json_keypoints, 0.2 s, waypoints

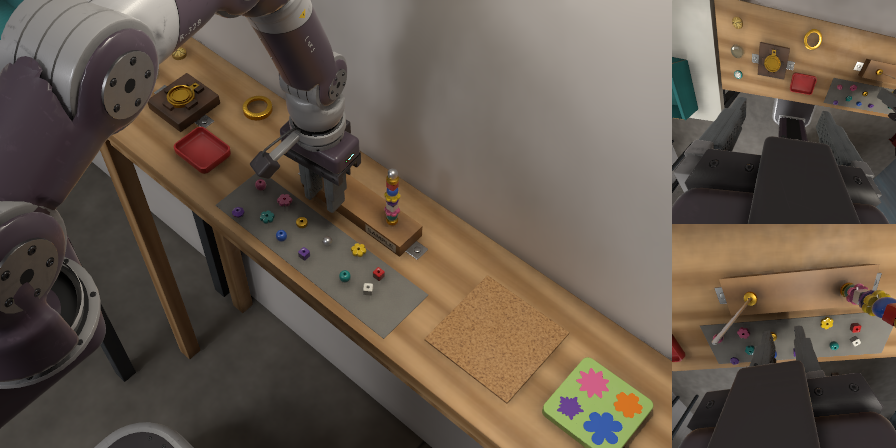R 489 -109 65, 0 0 -100, 10 -99 0, 28. L 490 188 258, 0 0 -100, 0 -100 0, 94. Base. Camera -2 -655 976, 41 44 -80, 69 -72 -5
{"right": {"points": [488.0, -109.4, 185.5, 486.1, -85.5, 65.5, 491.0, -133.0, 65.5]}, "left": {"points": [490.2, 188.5, 378.1, 489.9, 131.4, 258.1, 489.9, 245.4, 258.1]}, "base": [0.0, 0.0, 0.000]}

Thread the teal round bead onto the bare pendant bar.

{"right": {"points": [459.4, -151.7, 181.5, 458.3, -128.1, 61.5, 461.0, -175.9, 61.6]}, "left": {"points": [490.5, 187.8, 378.0, 490.2, 131.1, 257.9, 490.2, 245.1, 258.2]}, "base": [-0.1, -0.1, 0.000]}
